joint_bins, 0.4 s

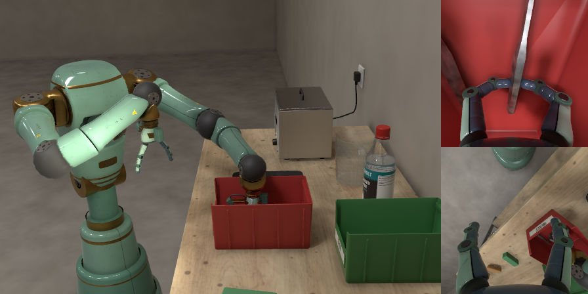R joints 83 19 -63 105 86 -115 -8, 357 -14 1094, 0 0 -100, 0 100 0, 83, tips 0 -50 96, 0 49 97. L joints 73 19 -73 45 70 -84 -23, 525 156 904, 0 0 -100, -68 73 0, 9, tips 0 12 84, 0 -8 84. Torso joints 430. Camera 1273 -592 1562, -70 61 -38, 67 74 -5

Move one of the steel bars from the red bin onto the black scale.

128 128 128 128 128 128 128 255 128 128 128 128 128 128 139 137 133 148 131 109 137 0 128 126 128 128 129 127 128
